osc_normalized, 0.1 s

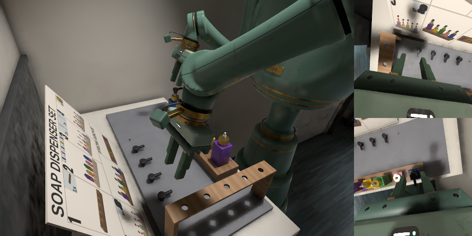R 332 -258 200, 34 -1 -94, -2 -100 0, 38. L 526 96 162, 26 1 -97, 0 -100 -1, 38. Base. Camera 687 368 493, -42 -73 -54, -88 48 4

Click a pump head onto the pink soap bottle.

[0.032, 0.012, 0.005, 0.000, 0.000, 0.000, 0.31, 0.000, 0.000, 0.000, 0.000, 0.000, 0.000, 0.31, 0.000, 0.000, 0.000]
